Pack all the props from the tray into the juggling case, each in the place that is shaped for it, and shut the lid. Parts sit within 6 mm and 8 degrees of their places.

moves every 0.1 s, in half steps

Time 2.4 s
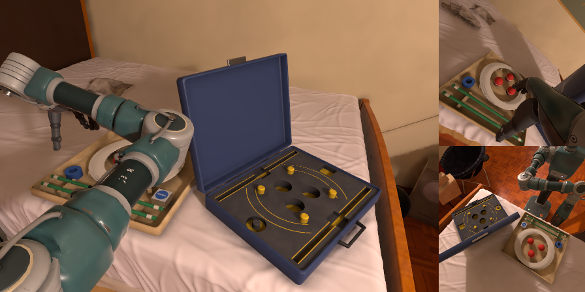C531 R407595416500600500530500595096t515488623i521606624m504606625r487607622l472604602e477569370

R499500498
hold
Ri501500500r500489501l500498501
Ri502500500m501500500r500458494l502476507
Rm502500500r502437467l506446496
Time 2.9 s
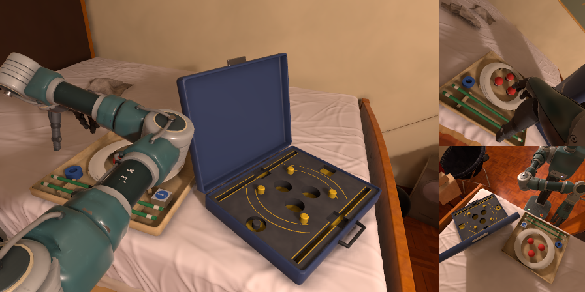C531 R407595416500600500530500595096t515488623i523605624m505606625r487575619l473587608e477569370

Rr503451448l507440468
Ri501500500r502479458l505464455
Rl501490466
hold
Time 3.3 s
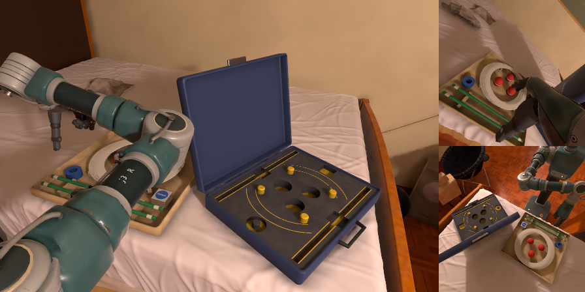C531 R407595416500600500530500595096t515488623i524605624m506606625r490539570l478538564e477569370

Rr500500498l500502495
Rr500500498l500501497
R493500498500500503500r500500498l501500498
R489502496501500507500r500500498e502496499
R482506494499500511500e504496502
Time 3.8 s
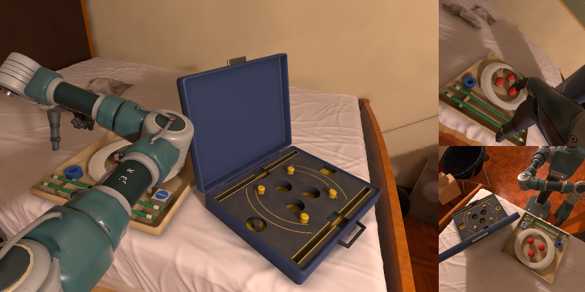C531 R406596416498600500530501595096t515488623i524605624m506606625r490539568l479539560e477569370

R475506492498502517500e504498499
R467508491496504524500r500501499
R461510488493504529500
R455512483493504535500
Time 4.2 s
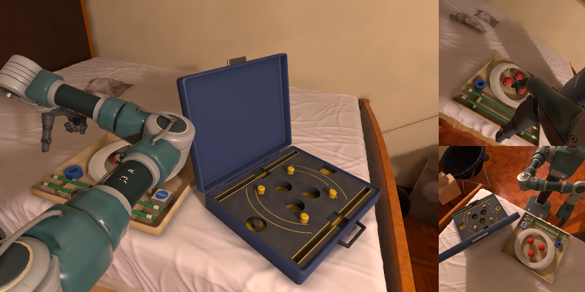C531 R400597414482598497532508595096t515488623i524605624m506606625r490540567l479539560e477572370

R451510479489506540500
R446508472485510544500
R442506468480514548500
R438504463474516553500e540430492
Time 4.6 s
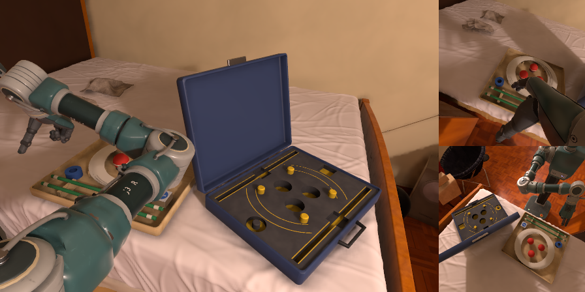C531 R388599409453588491533527591096t515488623i524605624m506606625r490540567l479539560e476582369

R437504459465520558500
R446500457455528561500
R441508451441532567500e531488490
R442506455430538569500e541456487
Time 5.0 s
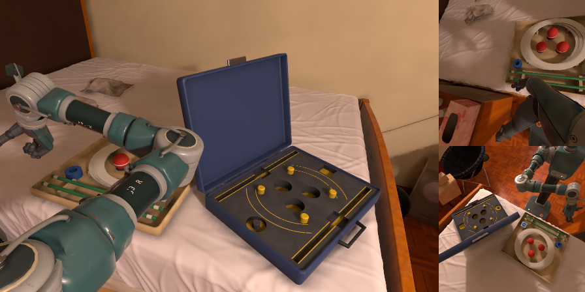C531 R374599400419555480527565571096t515488623i524605624m506606625r490540567l479539560e483575368

R451502460417546569500e537492485
R456506466403550571500e525550487
R465502483393554571500e527564483
R476504499382558570500e523570481
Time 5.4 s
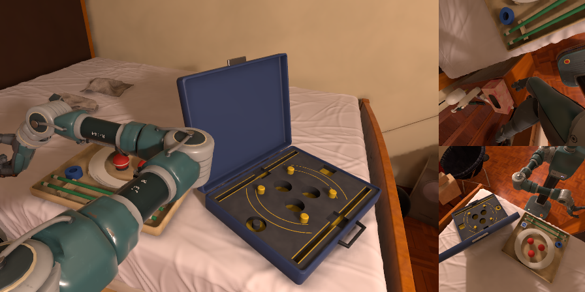C531 R364597394400498496498600509096t515488623i524605624m506606625r490540567l479539560e489578365

R489506515375560568500e520572478
R499512530368562566500e516572476
R508518540365562566500e512572474
R514524551363560567500e505570475
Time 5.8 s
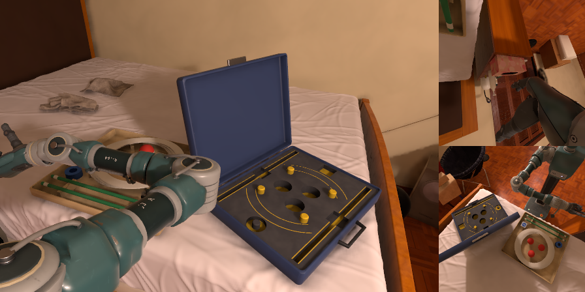C531 R364598402419475553444559442096t515488623i524605624m506606625r490540567l479539560e492591361

R519526557365560566500e500562479
R524528563369560562500e494544487
R525526565377558559500e489520499
R525520565387558555500e485494510
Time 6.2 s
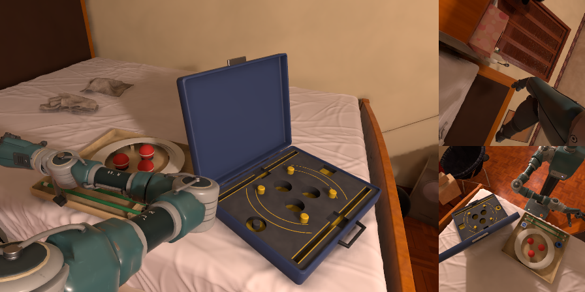C531 R370605415454516587413472459096t515488623i524605624m506606625r490540567l479539560e491599358

R527518561396558550500e483474520
R530518551405560548500e481460524
R535522541412562545500e479454525
R536524530418564540500e479450525
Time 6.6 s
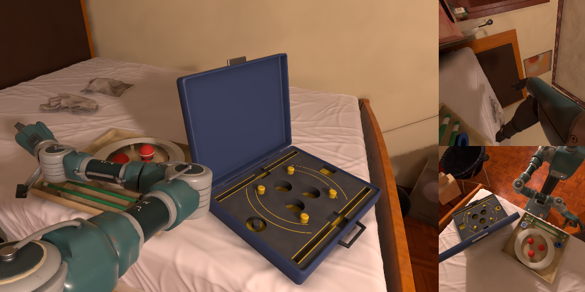C531 R377611426475562574428437528096t515488623i524605624m506606625r490540567l479539560e488593362

R541528518425566534500e478448524
R545530507432568531500e477446522
R547528497439570527500e477450519
R551528489447570521500e476450518
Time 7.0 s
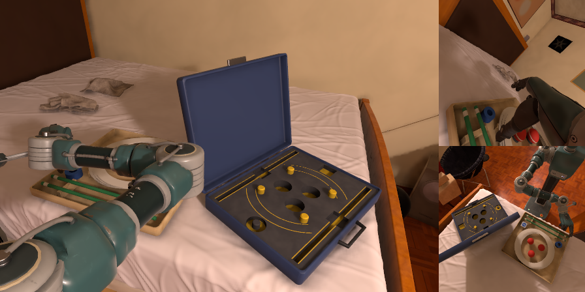C531 R387618427484588546469452582096t515488623i524605624m506606625r490540567l479539560e484584367

R551524480455568514500e480456514
R553518474461566509500e479458512
R551512470468562506500e481456511
R551508468473558502500e484460508
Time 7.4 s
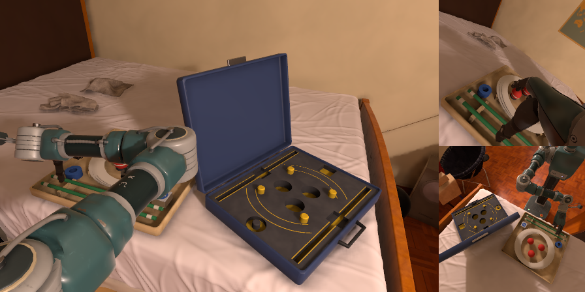C531 R398623421491597524515477596096t515488623i524605624m506606625r490540567l479539560e480575369

R548502467477554498500e481462508
R544498466482550494500e482468507
R541496468486544493500
R535492471491538492500
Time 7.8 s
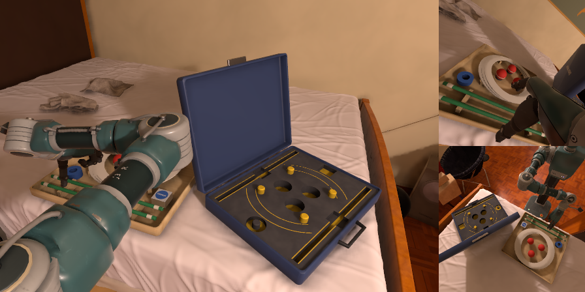C531 R408624414499599513548489587096t515488623i524605624m506606625r490540567l479539560e478570370

R531494474492532491500
R523492478495526491500
R519492482496520493500
R514492486498514494500
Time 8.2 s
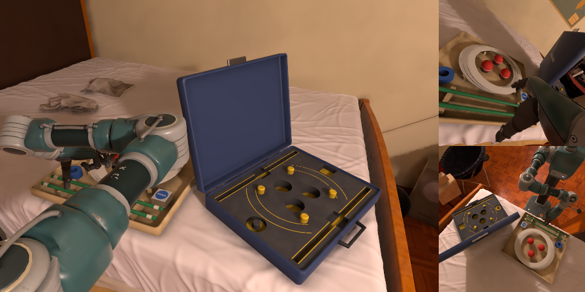C531 R413623409505599509564490576096t515488623i524605624m506606625r490540567l479539560e476571370

R509494492497508497500
R502498496499504498500
hold
R499500498
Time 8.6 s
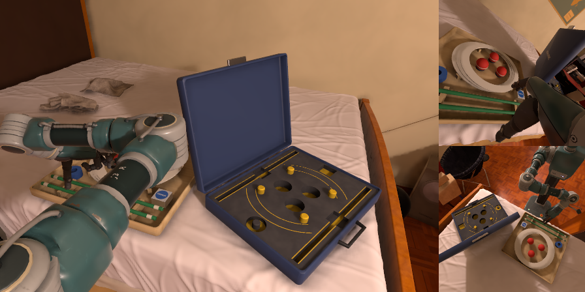C531 R415622408507599507567490574096t515488623i524605624m506606625r490540567l479539560e475571371

hold
hold
B502495507
B506484520
B512471539
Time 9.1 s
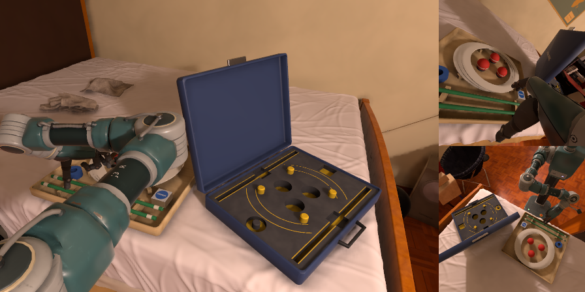C531 R414622408507599508565489575096t515488623i524605624m506606625r490540567l479539560e476571372

B517459554
B521450565
B524445571
B525445573
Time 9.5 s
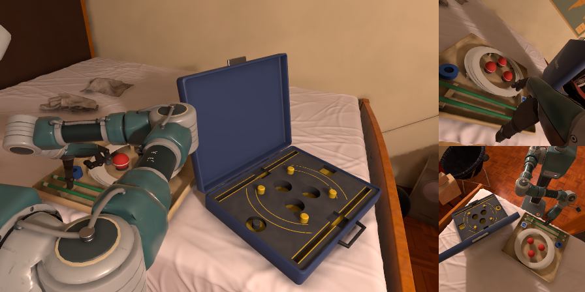C531 R414622410506599509551490585096t515488623i524605624m506606625r490540567l479539560e481571385

B523449569
B520456561
B515465548
B510477531
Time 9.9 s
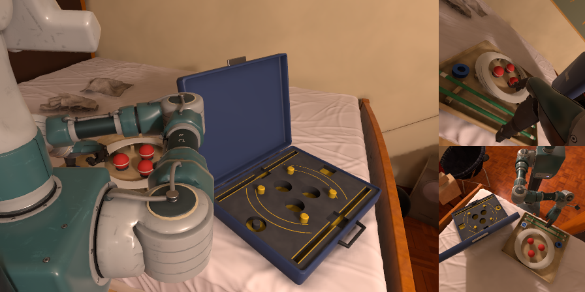C531 R413622413504599509535490593096t515488623i524605624m506606625r490540567l479539560e483571399

B504490513
hold
hold
hold
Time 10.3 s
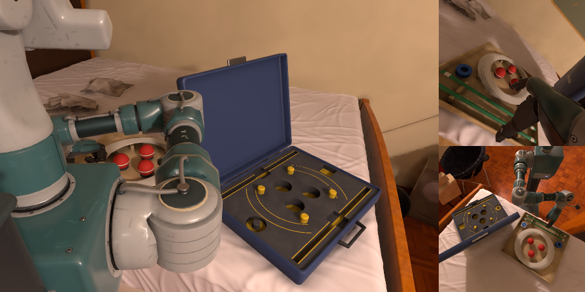C531 R412622413504599510533489594096t515488623i524605624m506606625r490540567l479539560e482570401

hold
hold
hold
hold
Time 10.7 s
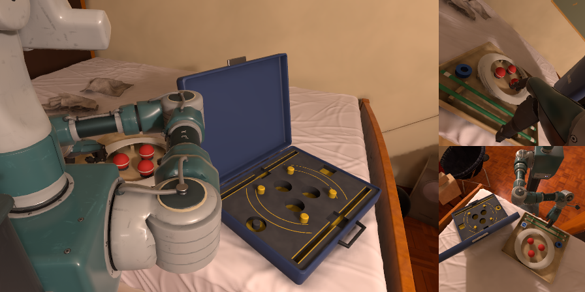C531 R412622413504599510533490594096t515488623i524605624m506606625r490540567l479539560e483570401

R499518498t500503501i500494501m500497500e497496500
R499540498t500508501i500489501m500492500e496492501
R497558500t500512501i500486500m500488500
R497566500t500512500i500488500m500488500e484498500
